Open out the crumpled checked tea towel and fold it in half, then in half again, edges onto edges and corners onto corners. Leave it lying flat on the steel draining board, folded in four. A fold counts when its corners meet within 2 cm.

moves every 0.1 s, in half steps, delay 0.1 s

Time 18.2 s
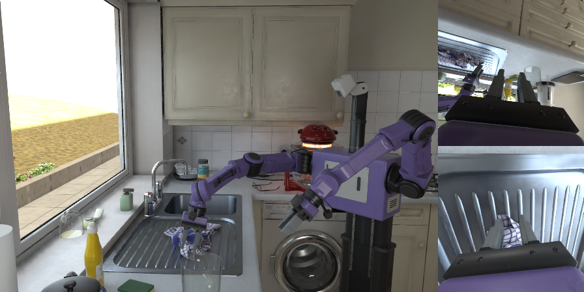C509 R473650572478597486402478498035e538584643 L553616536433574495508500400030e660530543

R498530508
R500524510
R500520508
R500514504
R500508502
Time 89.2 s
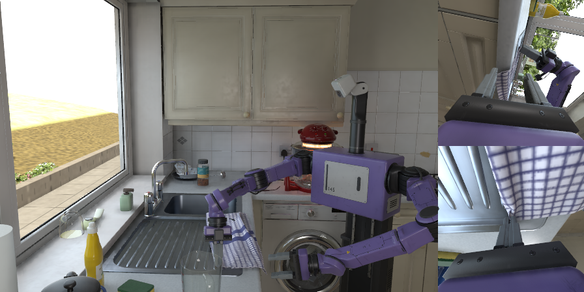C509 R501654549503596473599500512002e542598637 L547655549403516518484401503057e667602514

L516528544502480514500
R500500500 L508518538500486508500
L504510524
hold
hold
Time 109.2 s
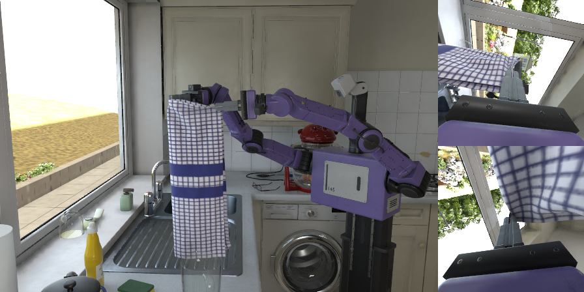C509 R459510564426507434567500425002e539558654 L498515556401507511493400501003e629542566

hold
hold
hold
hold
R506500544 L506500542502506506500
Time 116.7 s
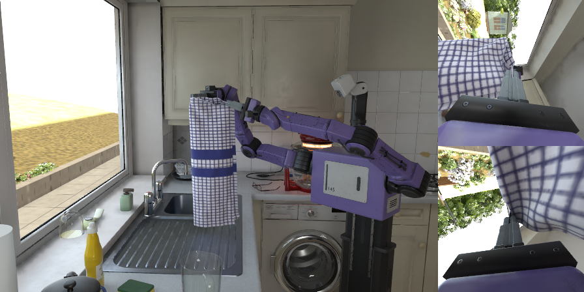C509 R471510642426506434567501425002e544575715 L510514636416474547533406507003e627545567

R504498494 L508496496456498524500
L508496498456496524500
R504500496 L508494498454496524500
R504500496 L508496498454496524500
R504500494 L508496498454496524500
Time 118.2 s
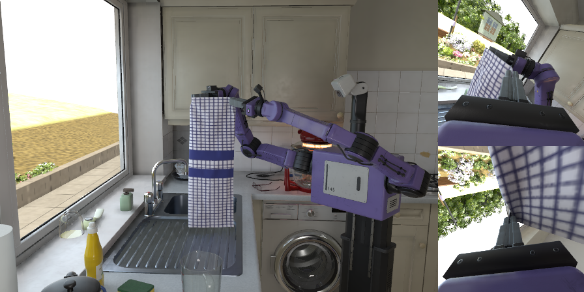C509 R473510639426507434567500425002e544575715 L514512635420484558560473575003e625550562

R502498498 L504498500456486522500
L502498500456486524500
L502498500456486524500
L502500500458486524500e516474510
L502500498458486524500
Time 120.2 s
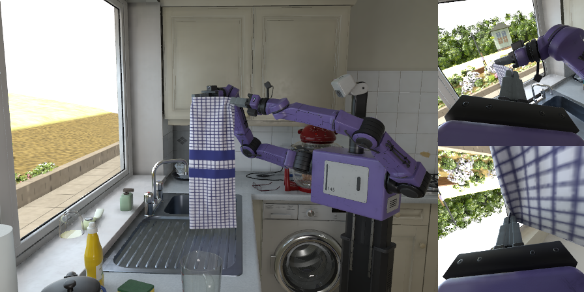C509 R473510638426507433567501426002e543575715 L514512635413488547537546581003e632538567

hold
hold
hold
hold
hold
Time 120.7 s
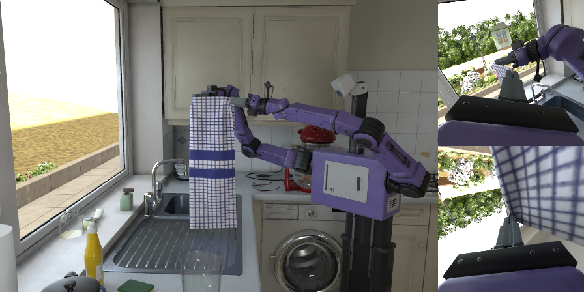C509 R473510639426507433567501426002e543575715 L514512635413488547537546581003e632538567

hold
hold
hold
hold
hold
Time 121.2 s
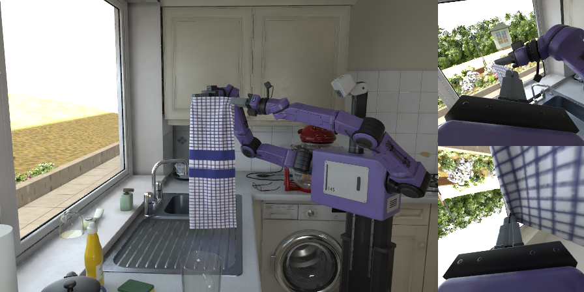C509 R473510639426506433567501426002e543575715 L514512635413488547537546581003e632538567

R494512484502502498500 L496510484502498498500
R486524468504502498500 L488522468502496498500
R480534452506500498500 L482532454504494496500
R478538444506500498500 L478536446504492494500
R478536438508500498500 L476536438504488488500e500508480
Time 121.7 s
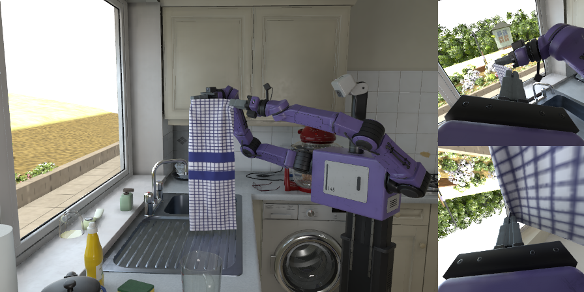C509 R472513635426508434567501425002e543575713 L513515631412488545536545582003e631540564

R477532432512500498500 L477532430502482482500e514486496
R479526424516500500500 L477528424502478478500e520474508
R481528418518500500500 L477526416502476476500
R483540412522498500500 L481538410504476476500
R485556408528494502500 L483554408504478478500
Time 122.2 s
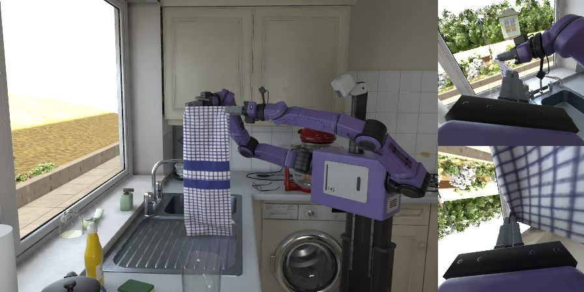C509 R467519621426515434567507426002e539573705 L507521618406498535531540586003e633539562

R487570406534492502500e480496442 L487568406504482480500
R491576406536492502500 L489578408506482482500
R491580406536492502500 L491580406506482484500
R491580406538492504500 L491582408506484484500e510510466
R493580408538490504500 L491580408506484486500e506516464
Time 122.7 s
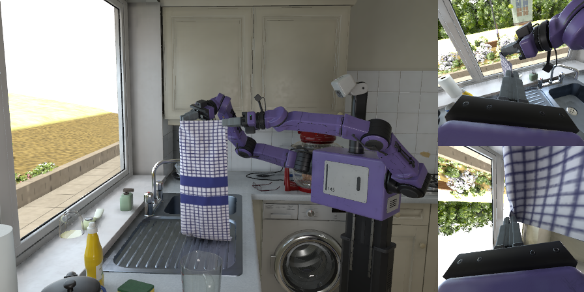C509 R464533603429529436570523432002e535571694 L504534599403510522524533591003e636539557

R493582410540490504500 L491582410506484486500e504520464
R493586416542488506500 L493584416506486490500e502520464
R493586422544486510500 L493584420506486492500e502526462
R493586426544482512500 L495584426506488494500e498536458
R493584428544482514500 L495584426506488496500
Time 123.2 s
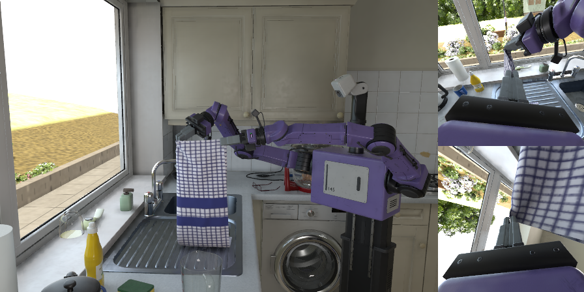C509 R462551584433545441574544449002e532570678 L502552580402518512517527595003e636544548

R493586428544480514500 L495584428508488496500
R493584428546482514500 L493584428508488496500
R493584428546480514500e507506422 L493584430508490496500
R493580432546480514500e511508416 L493580432506490496500
R493574436542480512500 L495574436504492498500
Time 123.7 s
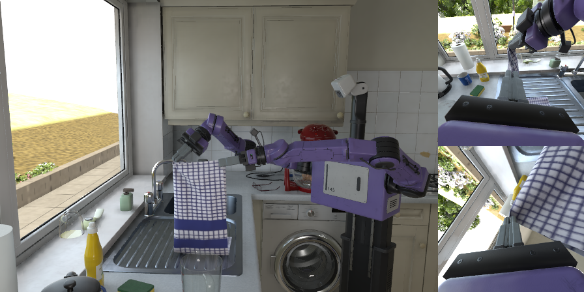C509 R461566571436556448575561474002e533571667 L501568567402520506511522597003e635552541

R494566444538480512500 L496562444502492500500
R496544462528484508500 L498542462
hold
hold
R502500502
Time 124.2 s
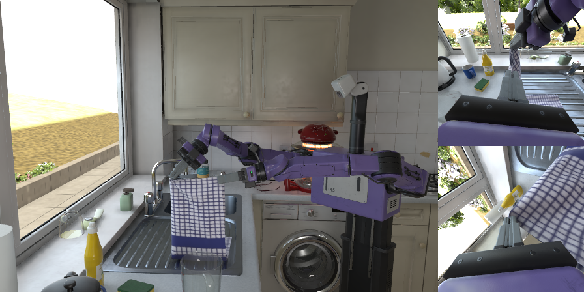C509 R459578561438564454572569498002e535572653 L500579557402521502507520598003e635561536

L500500502
hold
hold
hold
R500500498 L500500498
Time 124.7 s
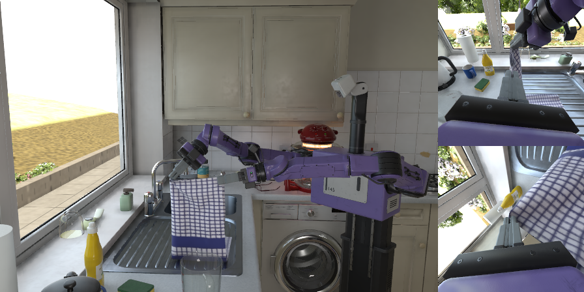C509 R459579561438564454572569499002e535572653 L500579557402521502507521598003e635561536

R500500496 L500498496
hold
hold
hold
hold
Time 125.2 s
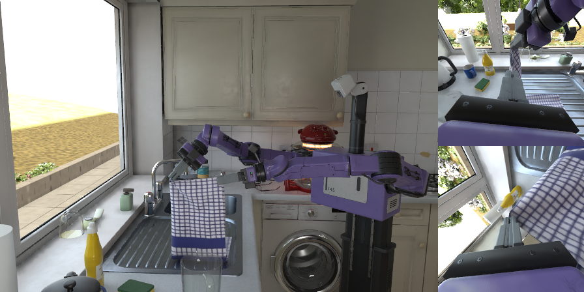C509 R459579560438564454572569499002e536572652 L500579557402521502507520598003e635561536

hold
hold
L502500500
hold
hold
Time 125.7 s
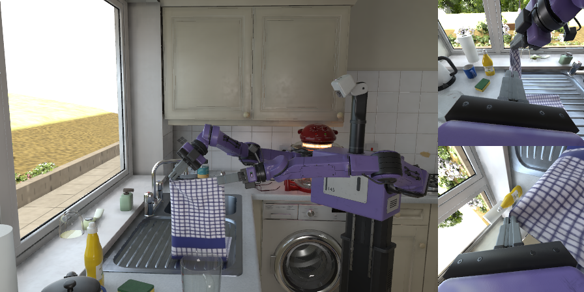C509 R459579560438564454572569499002e536571652 L500579557402521502507521598003e635561536

hold
R504478518486508496500 L502480518512500500500
R506456538474516494500 L504458534522498500500e500480510
R510434558462520490500 L506436554532500500500e502468516
R513420572456520488500e481500588 L511422568536500498500e502462522
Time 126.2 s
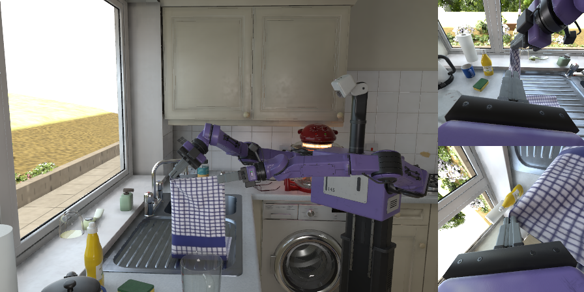C509 R459576562437562453573568493002e535571655 L500577558402521503506516599003e635560536

R513414580454520486500e487502590 L511416574538502498500
R513412580454520486500e491502584 L511414574540502500500
R513410580454520486500 L511414572542502500500
R513410578452518486500 L511414572542502500500
R513410580452518486500 L511412574542502500500
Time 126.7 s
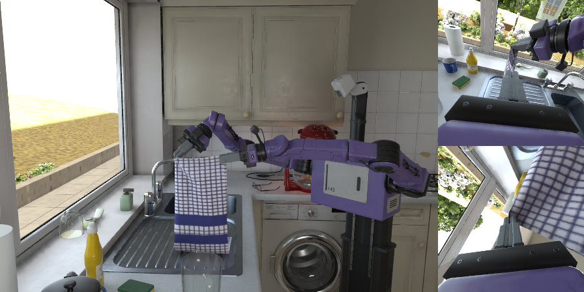C509 R462558578434550444575553460002e532571676 L502559573402520510507487599003e635551542

R513410584452518486500 L511412578540502500500e494476530
R515408590454516490500 L511410582540506502500e492482530
R515408594456514492500 L513410588540510504500e490486530
R515406598456512494500 L513408592542512506500e488488532
R515406600458510496500 L513408596542514508500
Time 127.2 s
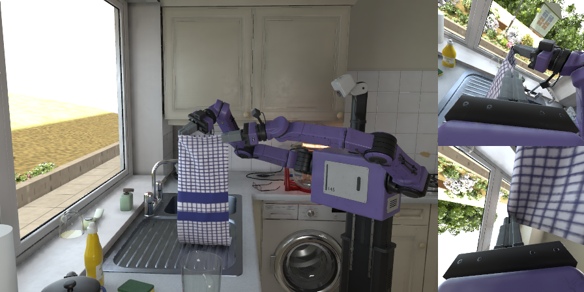C509 R464542594431537438572533439002e533571688 L504543588403516517510462592003e634548547

R517404602458510498500 L513408596542516508500
R517406604458510498500 L513408596540516508500
R515414596462508498500 L511416590540518508500
R511424586468504500500 L509426582536518508500
R509434578476502502500e510506530 L507436574534518510500
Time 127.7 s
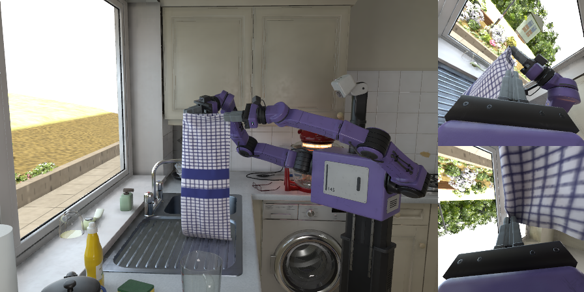C509 R468523614427520435568513428002e537571702 L506525607405506530521439576003e631545555

R507442572480502502500e510506528 L507442566532518510500e478512528
R504452562484502502500 L506452558528518508500e478514524
R504462552488502502500 L504464550522516506500e480516522
R504474540492502502500 L504476538516512506500e486510516
R504486530 L504486530510508504500
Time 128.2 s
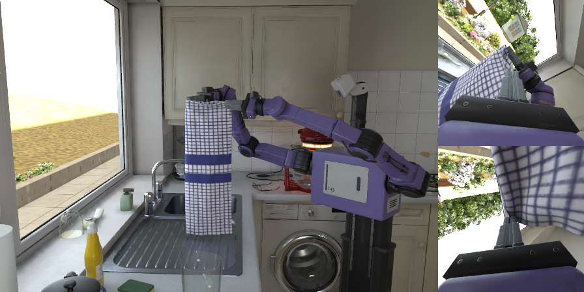C509 R469512628426510434567503426002e540572707 L508515620409494541532426559003e628547561

R504494524496500500500 L504492522
R504498520 L502498520504504502500
R504498520 L502498520504504500500
R504498520498500500500 L502498520506504500500
R502498520 L504498520506504500500
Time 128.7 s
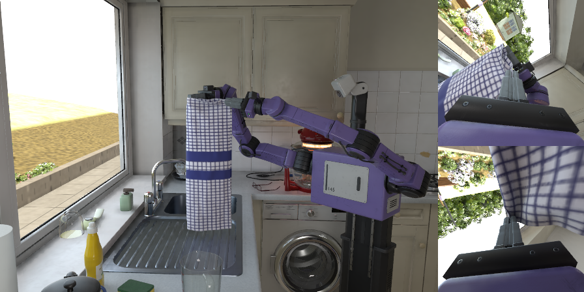C509 R470510634426508434567501425002e541573711 L508513626411490545536423554003e626547563

R502500520498500500500 L504500520504504502500
R502498520 L504500520504504502500
R504498520498500500500 L504498520504504500500
L502498514
R502500508 L502498508502502500500
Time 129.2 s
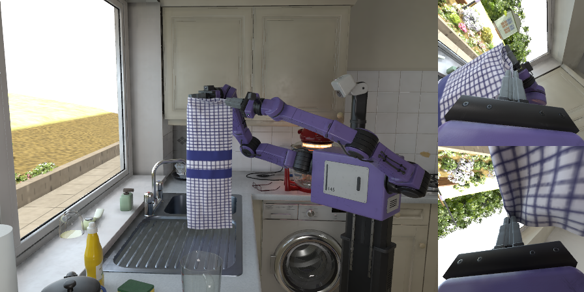C509 R470510638426507434567501425002e543574713 L509513630412488547537422550003e626547565

hold
hold
hold
hold
hold
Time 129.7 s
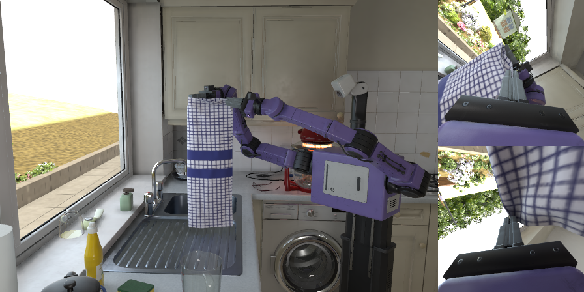C509 R470510638426507434567500425002e543574713 L509513630413488547538422550003e626547565

hold
hold
hold
hold
hold
